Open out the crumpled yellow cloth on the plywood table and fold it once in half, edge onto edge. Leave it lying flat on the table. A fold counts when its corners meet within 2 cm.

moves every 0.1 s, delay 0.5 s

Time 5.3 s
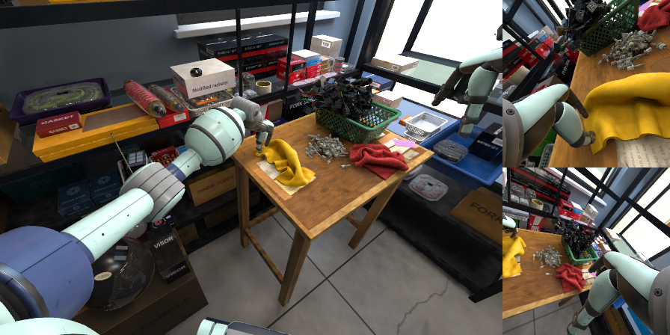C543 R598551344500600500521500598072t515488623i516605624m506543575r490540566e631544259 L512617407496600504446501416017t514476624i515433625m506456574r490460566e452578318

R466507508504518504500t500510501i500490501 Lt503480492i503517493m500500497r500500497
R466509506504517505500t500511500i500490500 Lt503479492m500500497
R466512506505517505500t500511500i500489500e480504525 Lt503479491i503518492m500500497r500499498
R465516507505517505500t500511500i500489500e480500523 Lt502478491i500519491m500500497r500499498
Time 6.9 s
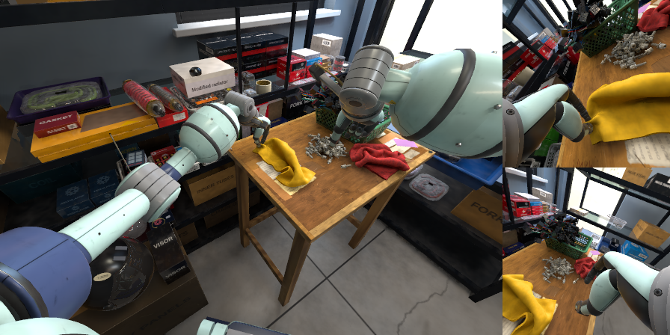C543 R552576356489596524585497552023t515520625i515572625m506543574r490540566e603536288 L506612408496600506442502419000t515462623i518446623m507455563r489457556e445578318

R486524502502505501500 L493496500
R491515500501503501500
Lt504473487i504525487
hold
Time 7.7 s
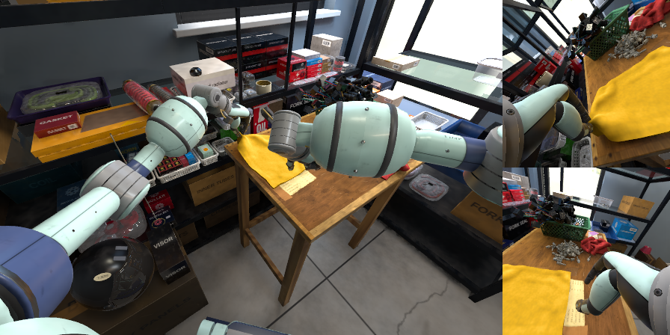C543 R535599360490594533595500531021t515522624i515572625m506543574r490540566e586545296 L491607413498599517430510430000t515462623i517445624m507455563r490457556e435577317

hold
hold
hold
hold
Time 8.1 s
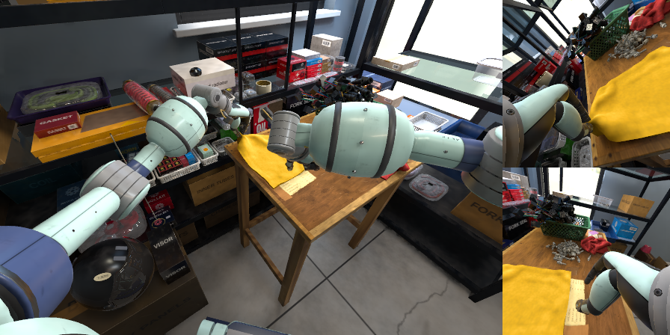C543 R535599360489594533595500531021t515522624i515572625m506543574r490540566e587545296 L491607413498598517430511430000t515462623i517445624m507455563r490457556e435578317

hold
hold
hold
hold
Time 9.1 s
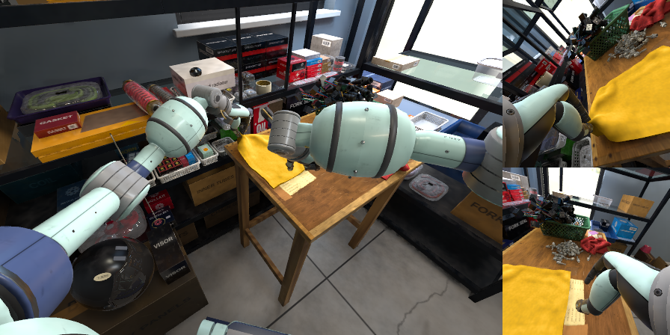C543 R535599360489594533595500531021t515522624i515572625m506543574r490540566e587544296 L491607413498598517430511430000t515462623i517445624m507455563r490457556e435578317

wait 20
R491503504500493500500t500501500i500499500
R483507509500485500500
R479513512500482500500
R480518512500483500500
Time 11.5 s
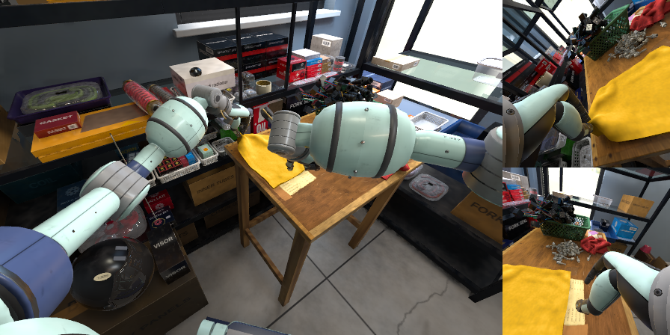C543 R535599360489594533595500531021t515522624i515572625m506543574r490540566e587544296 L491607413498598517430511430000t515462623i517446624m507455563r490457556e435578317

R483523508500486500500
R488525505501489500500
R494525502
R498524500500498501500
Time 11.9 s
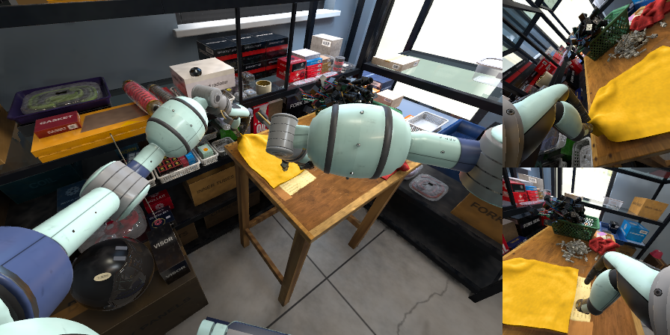C543 R530602363484594530589500546020t515522624i515571625m506543574r490540566e585545297 L491607413498598517430511430000t515462623i517446624m507455563r490457556e435578317

R499520499
R500515499
R500509498
hold
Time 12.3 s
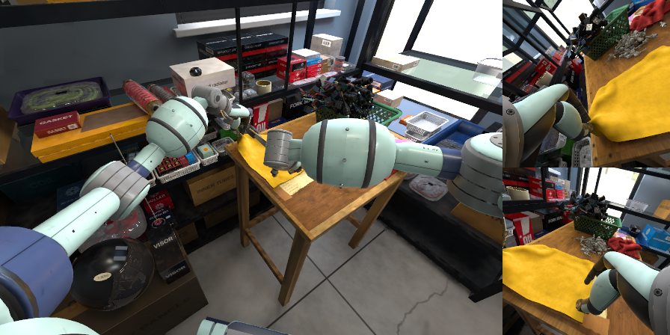C543 R524611366480594528581499559020t515522624i515571625m506543574r490540566e584548297 L491607413498598517430511430000t515462623i517446624m507455563r490457556e435578317

hold
Ri499500500
Rt499501500i499499500
R499504499t499504500i499496500
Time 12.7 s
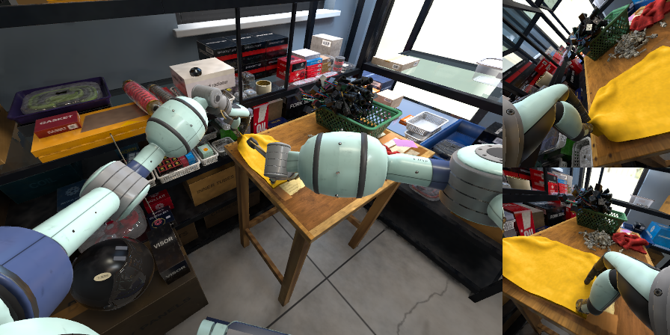C543 R524618367479594528580500559020t516522624i516571625m506543574r490540566e583553297 L491607413498598518430511430000t515462623i517446624m507455563r490457556e435578317

R500503499t500511498i501490498m500500499r500500498
Rt502523494i503478494m500500497r500500497
R500503498t502531489i504470489m500500497
Rm500500497r500500497
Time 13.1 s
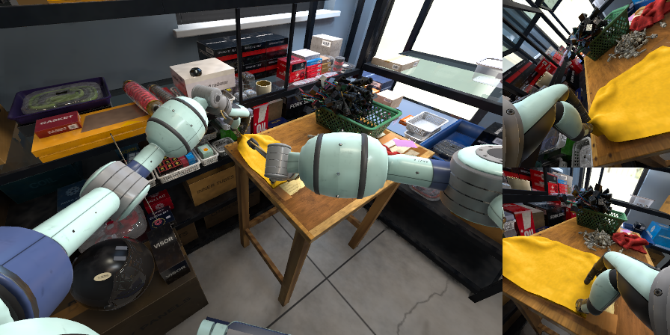C543 R524618367479594528580500560020t516522624i515571625m506543574r490540566e583553297 L491607413498598517430511430000t515462623i517446624m507455563r490457556e435578317

Rt501520492i503483492m500500497r500500497
Ri503482492m500500497
Rt500521491m500500497r500500497
Rt499521491i499481491m500500497
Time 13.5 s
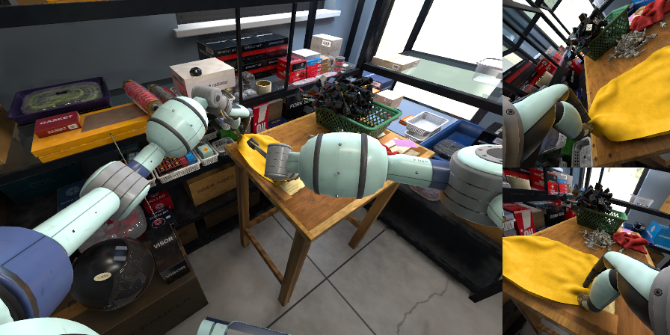C543 R524618367479594528580500559000t517537621i517555622m506543572r490540564e583553297 L491607413498598517430511430000t515462623i517446624m507455563r490457556e435578317

R499498499i498480491m500500497r500501497
R499490498t500522490i500479490m500500497r500501497
R500480498t501523490i502478490
R502472499t501524489i502477489m500501498r500501498
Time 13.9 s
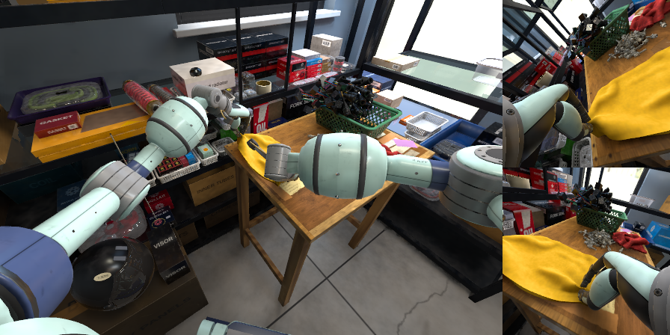C543 R524618367479594528580500559000t519539622i522555623m506543568r490540561e583553297 L491607413498598517430511430000t515462623i517446624m507455563r490457556e435578317

R503472498
R502481498t503525489r500502499
Rt502526489i504477488m500501499
Ri504476488
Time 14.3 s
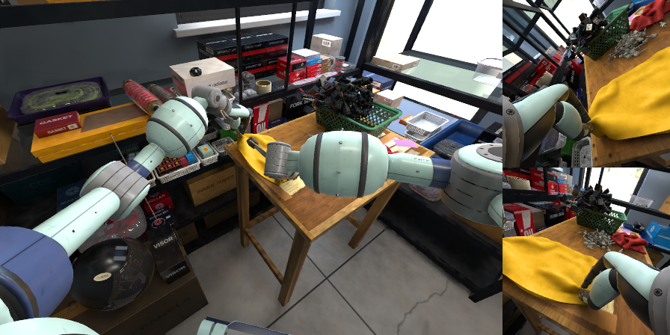C543 R524614367479594528580500559000t516539622i516555623m506543564r490541557e583551297 L491607413498598517430511430000t515462623i517446624m507455563r490457556e435578317

R499499499t502526488
Rt503526488
Rt503527487i505475487
hold
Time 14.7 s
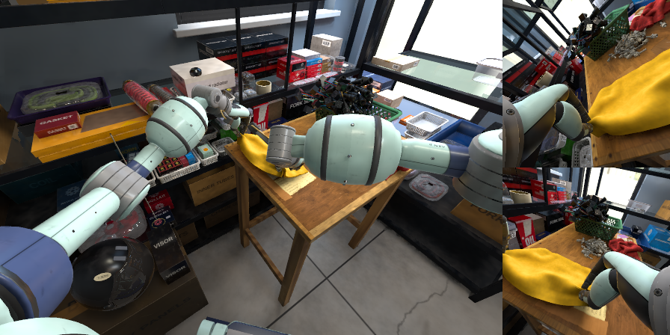C543 R525607366479594527580500559000t517538623i517554624m506544563r490543556e585547297 L491607413498598517430511430000t515462623i517446624m507455563r490457556e435578317

hold
R506486498502500497500 L506485496502501499500
R511472496503500495500 L512472495504502498500
R515464495504501495500 L516463495505502498500
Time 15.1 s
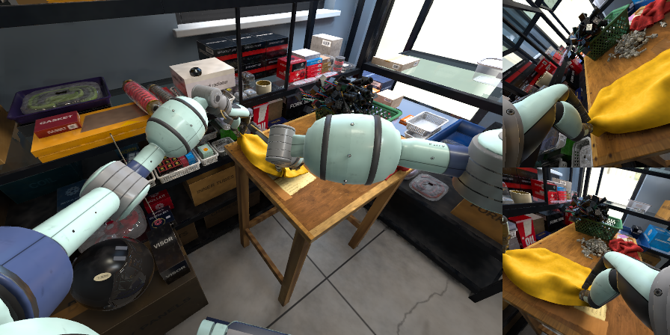C543 R525607367479594527580500559000t516539623i516554624m506545562r490544556e585547297 L491607413498598517430511430000t515462623i517446624m507455563r490457556e435578317

R516465494504501495500 L517464494505502498500
R519466495504501494500 L520464494506502497500
R521466495504501493500 L523465494507502497500
R524467494505501493500 L527466494507502496500
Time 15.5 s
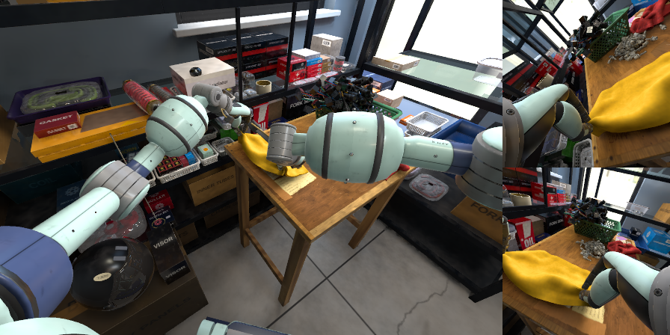C543 R527603366482594529580497559000t516539623i517555624m506545562r490544556e585546297 L493604412499598519429513431000t515462623i517445624m507455563r490457556e435578317

R528468493506501492500 L531468493508503496500
R534473492506501491500 L537473491509503496500
R539478492506502490500 L542477491509503496500
R542486491506502490500i505474487 L545485490509503495500
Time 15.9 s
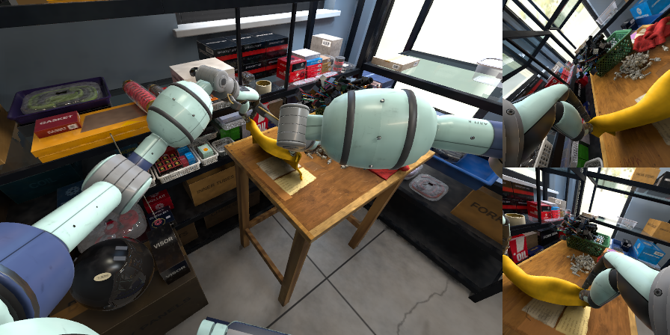C543 R535587365491593535580486558000t516539623i517555624m506545562r490544556e591535294 L502587411503596528428522434000t515462623i517445624m507455563r490457556e437574319

R543493491507502491500e521489484 L546492490509503495500
R542496491506501492500 L545497490509503496500
R540496491505501492500 L543497491508502496500
R538497492505501493500t503527487 L540497492507502496500
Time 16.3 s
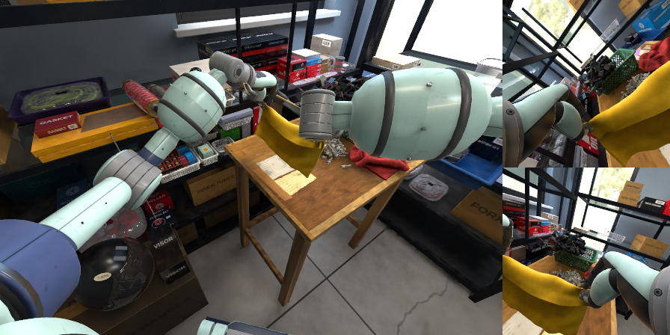C543 R547577363501591542579473555000t516539623i517555624m506545562r490544556e598529291 L515577409509592538427532440000t515461623i517445624m507455563r490457556e442573320

R534501493504502494500 L537500492506502497500
R522510494502501496500 L524509493504502499500
R509520496500501499500i505473486 L510520495501501501500
R498527496498500503500 L498527495498500504500
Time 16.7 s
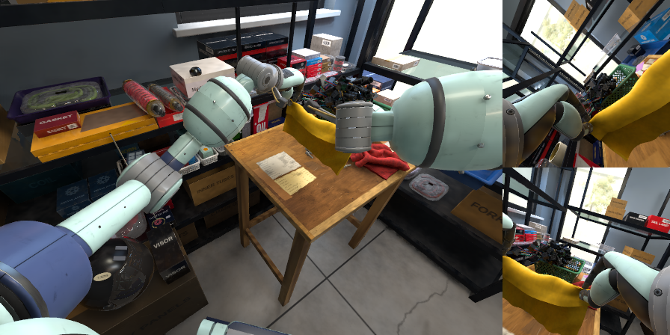C543 R565573359513586550576459551000t516539623i516555624m506545562r490544556e608523283 L534573406516586548427543448000t515461623i517445624m507455563r490457556e452574319

R492527494496500506500 L492528493496500506500
R484522488494500510500 L483522488494501510500
R477517483492500513500 L476517483492501513500
R472516480491500514500 L472514480491500514500
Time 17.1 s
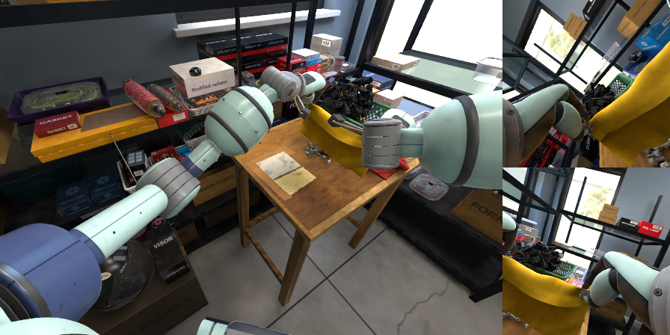C543 R577576357520582553573451548000t516539623i516555625m506545562r490544556e615524276 L547576404520582553427549452000t515461623i517445624m507455563r490457556e460576317

R471518480491500513500 L471518479491500513500
R471521480491500513500 L471520480491500513500
R470522480491500513500t503528487 L471522480491500513500
R471523480491500514500 L471523479491500514500t504472487
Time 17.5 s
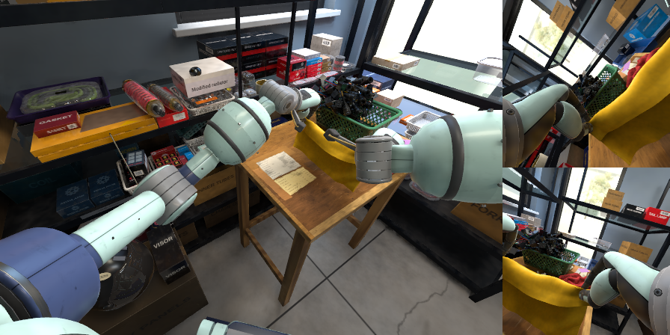C543 R573586354511587548578463550000t516539623i517555625m506545562r490544556e616529277 L542587401511587548422537450000t515461623i517445624m507455563r490457556e458579315

R472524480491500515500 L471525480491500515500e492498502
R476524483491500514500 L476524483491500514500
R482525486492500512500 L482523488492500512500
R492524494495499507500e500513500 L493523494494500508500
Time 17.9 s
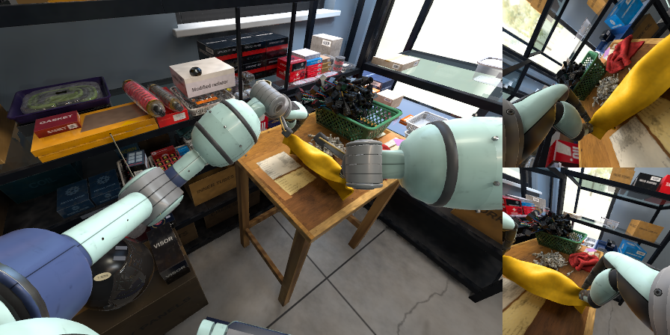C543 R559596345491593535584488554000t516539623i517554624m506545562r490544556e614535280 L528596392491593535417512446000t515462623i517446624m507455563r490457556e450581316

R502523500 L502522500
R508518505 L508519503
R510515505 L509515504
R507508503 L506508503
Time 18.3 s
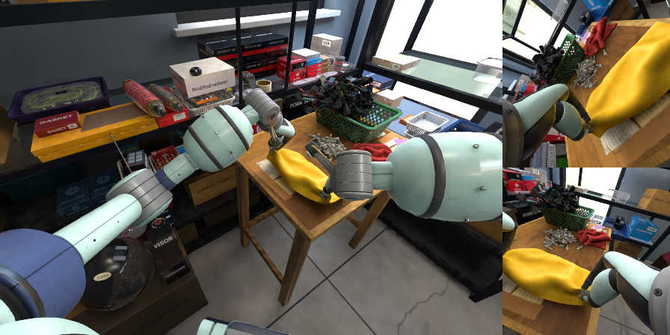C543 R548607338473593524584511553000t516539624i517554624m506545562r490544556e613542281 L518607385473593524416490446000t515462623i517446624m507455563r490457556e445581316

hold
hold
L500498498
hold
